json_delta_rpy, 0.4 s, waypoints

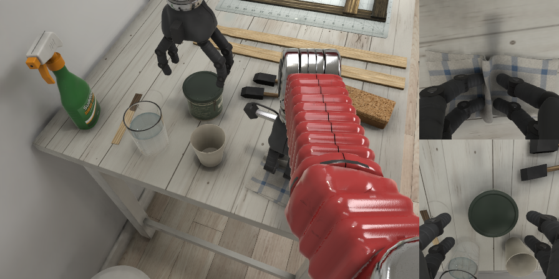R 728 -217 123, 0 0 -100, -100 0 0, 97, tips 18 -57 147, 18 56 147, -18 57 147, -18 -57 147. L 510 -129 14, -1 0 -100, -15 -99 0, 14, tips 18 16 144, 18 -13 143, -18 -13 143, -18 13 144. Camera 495 198 561, 27 -50 -82, -93 -37 -8

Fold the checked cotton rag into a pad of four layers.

{"right": {"position": {"x": 0.3, "y": -1.0, "z": 0.7}, "rotation": {"roll": 0.2, "pitch": -0.6, "yaw": 0.0}, "thumb": {"thumb_x": 0.0, "thumb_y": -0.2, "thumb_z": 0.0}, "index": {"index_x": 0.0, "index_y": 0.4, "index_z": 0.0}, "middle": {"middle_x": 0.0, "middle_y": 0.4, "middle_z": -0.1}, "ring": {"ring_x": 0.0, "ring_y": -0.3, "ring_z": 0.0}}, "left": {"position": {"x": -0.6, "y": -0.4, "z": 0.4}, "rotation": {"roll": -0.1, "pitch": -0.1, "yaw": 0.8}, "grip": 0.07, "thumb": {"thumb_x": 0.0, "thumb_y": -3.7, "thumb_z": 0.4}, "index": {"index_x": 0.0, "index_y": 5.2, "index_z": -0.1}, "middle": {"middle_x": 0.0, "middle_y": 4.8, "middle_z": -0.2}, "ring": {"ring_x": 0.0, "ring_y": -4.9, "ring_z": -0.3}}}
